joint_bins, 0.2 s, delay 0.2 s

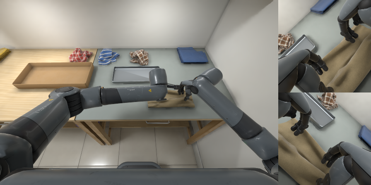R joints 9 48 -23 113 40 -74 26, 516 -264 46, -23 0 -97, 95 19 -23, 38, tips 17 21 124, 26 75 125, 6 76 124, -13 40 65. L joints 56 18 -75 91 36 -75 75, 516 -116 46, -24 0 -97, -95 19 23, 41, tips 17 -18 123, 26 -76 125, 6 -76 125, -13 -41 67. Torso joints 664. Base. Head 0 54. Camera 122 0 628, 58 0 -81, 0 -100 0

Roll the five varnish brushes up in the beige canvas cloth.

137 128 127 122 146 106 129 90 128 128 128 128 129 128 128 129 129 128 128 128 129 125 137 123 151 118 119 96 128 127 129 128 129 128 128 129 128 128 128 128 128 128 128 128 128 128
